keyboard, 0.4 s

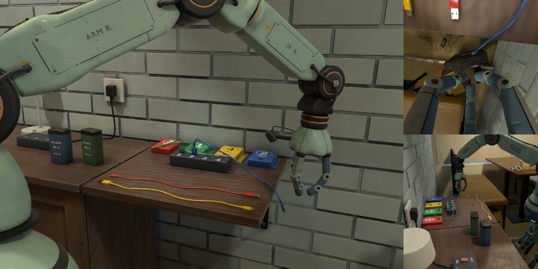R 243 333 759, -7 100 -2, 70 6 71, 17, tips 0 -16 147, 14 8 147, -14 8 147. Base. Camera 1159, 0 26 97, 100 -1 0

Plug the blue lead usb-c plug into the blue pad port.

> a4 r1 w4 k1 q16 j1 x1
